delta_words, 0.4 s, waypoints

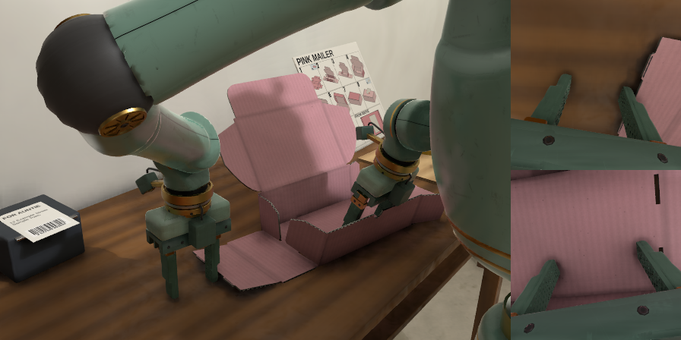R 193 446 844, -24 93 26, 74 0 68, 89. L -93 448 664, 0 100 0, 79 0 61, 56. Base. Camera 463, 0 38 92, 100 0 0

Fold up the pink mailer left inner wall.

R right 1 down 13 cw 1 tipright 1 L right 4 up 2 away 5 B500500500
